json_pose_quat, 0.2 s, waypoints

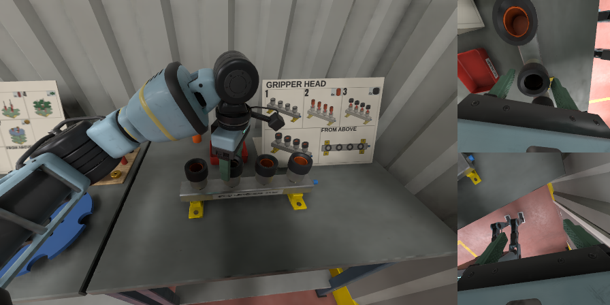R 331 -397 310, 0 0 -100, 0 -100 0, 110. L 495 37 145, 0 1 -100, -96 27 0, 71. Base. Head 7 41. Camera 207 10 440, 74 9 -66, 12 -99 0
{"right": {"position": [0.331, -0.397, 0.310], "rotation": [0.000, -1.000, 0.000, 0.000], "gripper": 0.110}, "left": {"position": [0.495, 0.037, 0.145], "rotation": [0.001, -0.605, 0.796, 0.004], "gripper": 0.071}, "base": [0.000, 0.000, 0.000], "head": [0.120, 0.722]}

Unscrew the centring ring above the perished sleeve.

{"left": {"position": [0.495, 0.036, 0.145], "gripper": 0.066}, "head": [0.118, 0.724]}
